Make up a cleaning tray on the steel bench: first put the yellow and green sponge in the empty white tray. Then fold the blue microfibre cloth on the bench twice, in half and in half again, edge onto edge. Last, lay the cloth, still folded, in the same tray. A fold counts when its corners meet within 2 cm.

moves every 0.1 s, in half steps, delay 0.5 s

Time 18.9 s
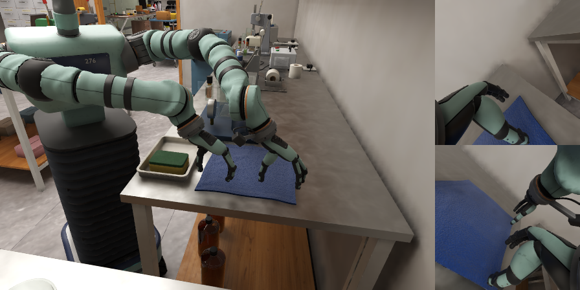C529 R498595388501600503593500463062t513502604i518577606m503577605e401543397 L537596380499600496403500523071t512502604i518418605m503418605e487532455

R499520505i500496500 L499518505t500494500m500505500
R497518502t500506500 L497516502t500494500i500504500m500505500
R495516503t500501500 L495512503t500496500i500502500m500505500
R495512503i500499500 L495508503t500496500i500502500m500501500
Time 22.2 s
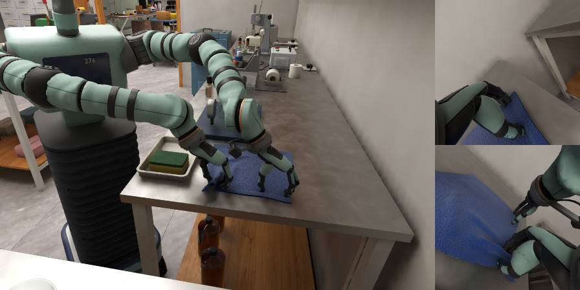C529 R499604389502600503593500463016t514529601i518554604m504560604e403548400 L535604381500600496403501523044t513491605i518435605m504435605e488535455

L490502503t500495500i500506500
Rt500503500m500496500 L490504503t500494500i500506500m500504501
Ri500497499 L490504503i500506500m500504501
Rt500503499m500496500 L489504504t500494500i500506500m500504501
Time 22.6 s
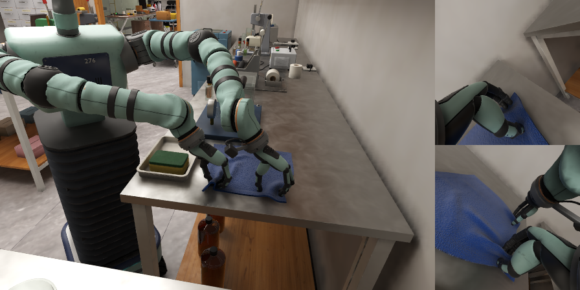C529 R499604389502600503593500463011t514529602i518551604m504556604e403548400 L533604381500600496403501523035t513488605i518441605m504441605e488533455

Rt500503499 L488504503t500493500i500506500m500505500
Ri500497500 L489504502t500493500i500506500m500505500
Rt500503499m500497500 L489504502t500493500i500506500m500505500
L489504504t500493499i500506499m500505500
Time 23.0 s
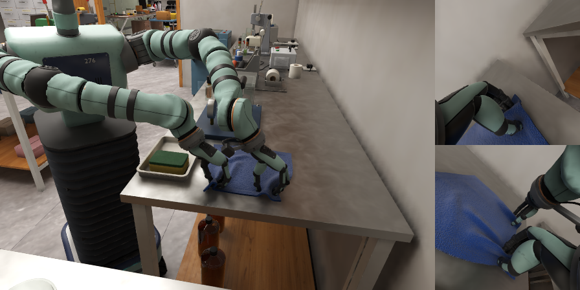C529 R499604389502600503593500463008t514531602i518549604m504553604e403549400 L531604381500600496403501523024t513483605i518448606m504446605e488532456

Rt500504499i499496499m500497500 L489504504t500492499i500507498m500505500
L490504503t500493499i500506498m500505500
Rm500497500 L492504502t500494500m500504500
Lt500499500i499500500m500505500
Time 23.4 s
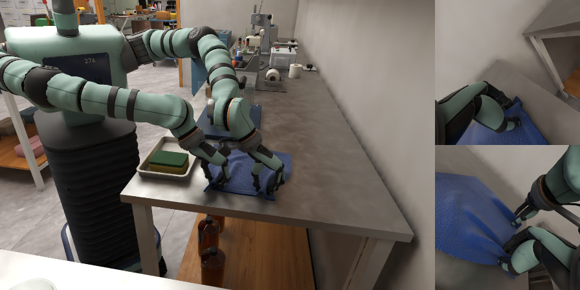C529 R499604389502600503593500463006t514531602i518549604m504552604e403549400 L529603382500600496403501523012t512477605i518454606m504452605e488531456

Rt500505499 Lm500505500
Ri500496499 Lt500494499i499501500m500501500
Rm500498500 Lt501489498i500504499m500501499
Lt501485496i500507497m500502498
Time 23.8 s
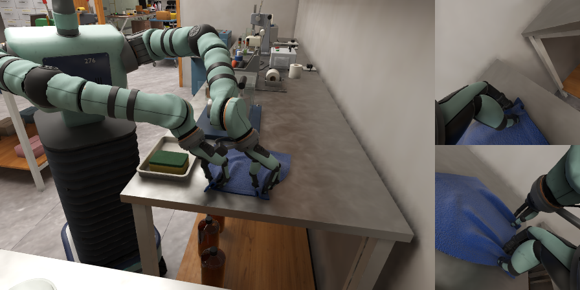C529 R499604389502600503593500463005t513531603i517548604m504550604e403549400 L528604382500600496403500523004t513474605i518458605m504457605e488530456

Rt501505499i500495499m500497500 L498504501t501483495i499509497m500503498
R496502500 L500500500m500504498
R497490499t501506498m500497499 L502490499
R496476498i500495498m500497499 L501476497502498499500
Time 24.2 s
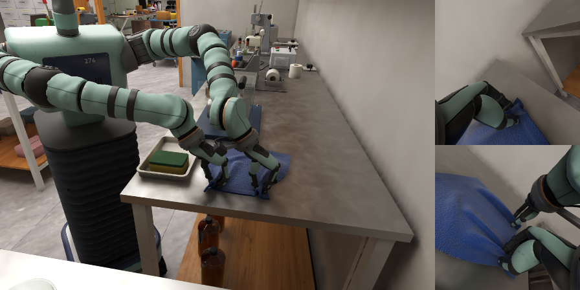C529 R499604389502600503593500463004t513532603i517548604m504550604e403549400 L528603382499600496403500523003t513474605i517457606m504458606e488530456

R496464498t500507498i500494498m500497499 L501466497
R495462499500498500500 L499464498500500500500
R492476502 L498476501
Rm500497499
hold
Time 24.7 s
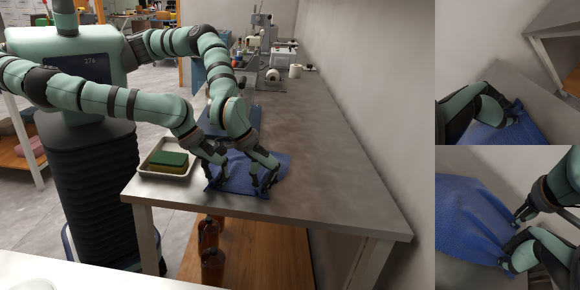C529 R499602388501600503593500463003t513532603i517547605m504548605e403547399 L528602381499600497403500523002t512473605i517458606m503458605e488529456

hold
L497496502
hold
hold
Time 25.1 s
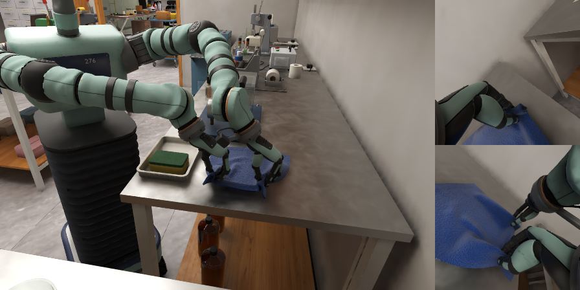C529 R499597388501600503593500464003t513532603i518547605m504548605e402544399 L529597381499600497403500523002t512473605i517458606m503458605e488527457

hold
R495476499498500497500 L497476499498500501500
R495454496499502494500 L500454496
R496432493497502490500 L501430495496500500500
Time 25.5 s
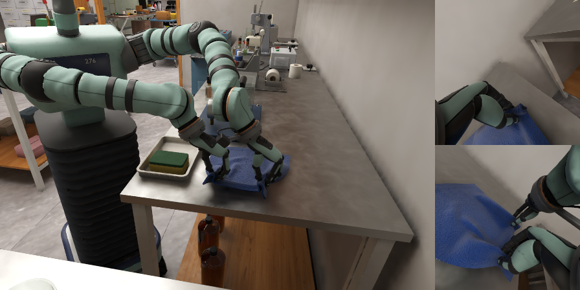C529 R499597388501600503593500464003t513532603i518547605m504548605e402544399 L529597381499600497403500523002t512473605i517458606m503458605e488527457

R495416491496500489500m500496499 L500414493491500501500
R493408492496500489500 L500408493491500501500e491470505
R493410492497500488500t501507498 L500410493494502501500
R495416491497500488500 L499414494494502501500
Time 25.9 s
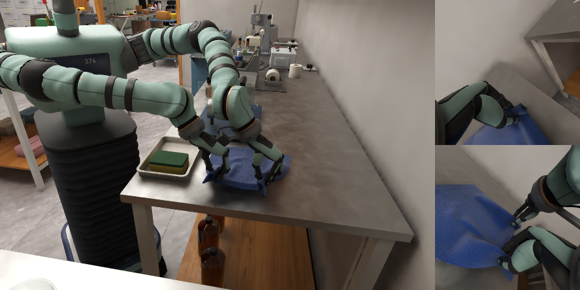C529 R499594387503600502593498464003t513532603i518547605m504548605e401541397 L529594381499600496403500523002t512473605i517458606m503458605e488525457

R495418491496500489500i499494498 L497418495494500501500
R494420494496500489500t500508498 L497420495494498501500
R492422495496500489500 L495422496494500501500
R492432495497500490500i500493497 L493432497494500501500
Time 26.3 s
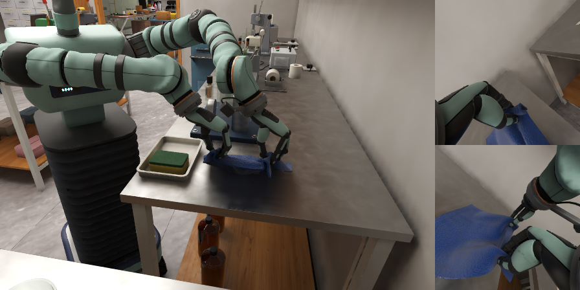C529 R499576385511599499593489464003t513532603i518547605m503548605e397531393 L530576378498600491403500523002t512473605i517458606m503458605e487517460

R493448497498500492500m500495498 L495448499496500500500
R495472499t501508497i500492497 L496470500
R496490500
hold
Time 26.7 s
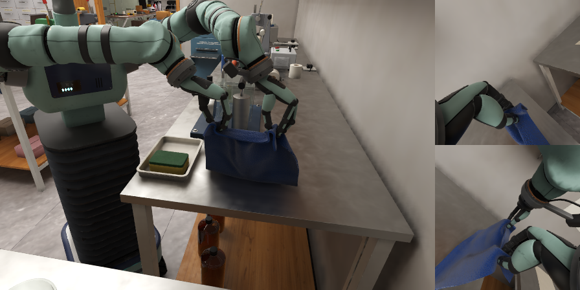C529 R499558383520598496591480464002t513533603i517547605m503548606e394523392 L530558377496599486403500523002t512473605i517458606m503458605e485513461

R497498502
hold
hold
R494498501
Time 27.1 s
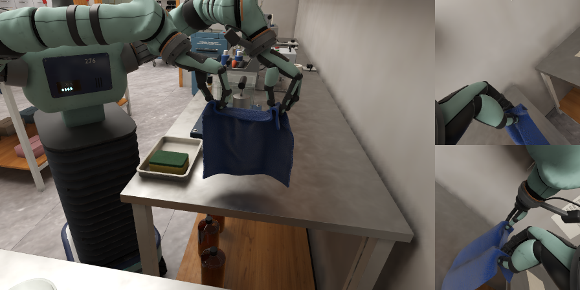C529 R499549383524597495590476464002t513533604i518547605m503548606e393520392 L530549376496599484403500523002t512473605i517458606m503458605e484511460

hold
hold
hold
hold
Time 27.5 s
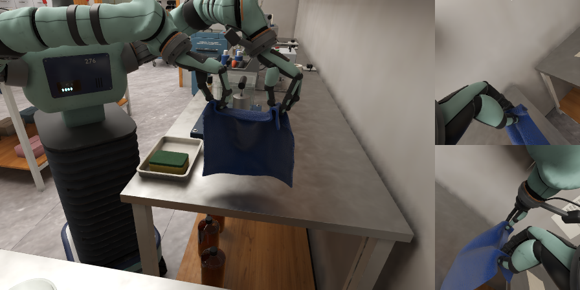C529 R499549383524597495590476464002t513533604i518547605m503548606e393520392 L530549376496599484403500523002t512473605i517458606m503458605e484511460

L497496502
hold
hold
hold
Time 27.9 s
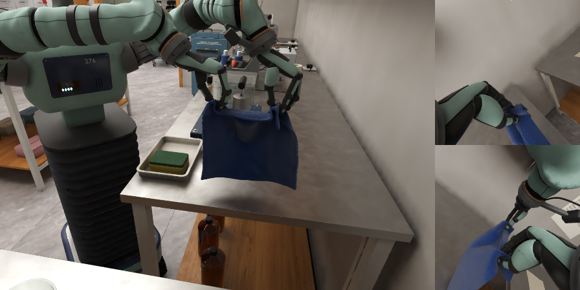C529 R499550382524597495590476464002t513533604i518547605m503548606e393520392 L530549376496599484403500523002t512473605i517458606m503458605e484511460

hold
hold
hold
hold
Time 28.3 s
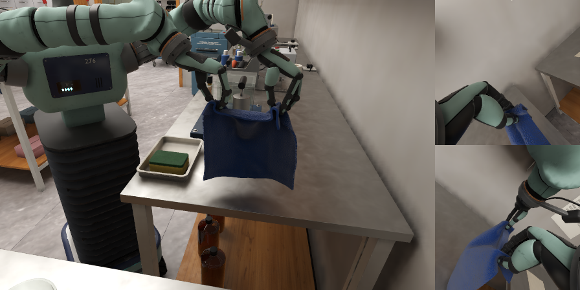C529 R499550383524597495590476464002t513533604i518547605m503548606e393520392 L530549376496599484403500523002t512473605i517458606m503458605e484511460

hold
hold
hold
hold
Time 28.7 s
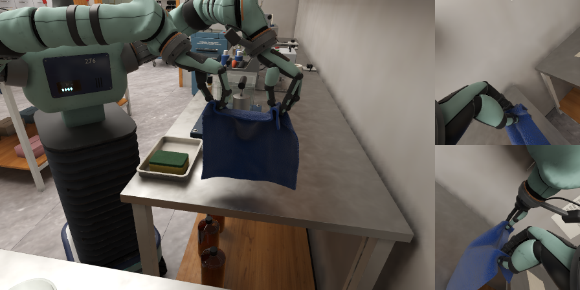C529 R499550383524597495590476464002t513533604i518547605m503548606e393520392 L530549376496599484403500523002t512473605i517458606m503458605e484511460

hold
hold
hold
hold
